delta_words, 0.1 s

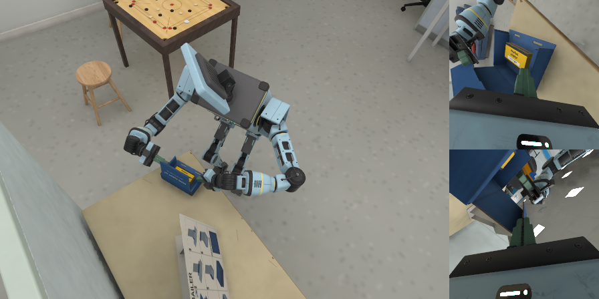R -232 1260 743, 86 0 -52, 46 -46 76, 2. L -70 1330 699, -66 64 39, 55 77 -33, 0. Base. Camera 2251, 3 83 55, 100 -4 0

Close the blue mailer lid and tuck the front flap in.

R right 6 down 1 away 12 tipaway 0 close 2 L down 4 tipright 1 B500500500
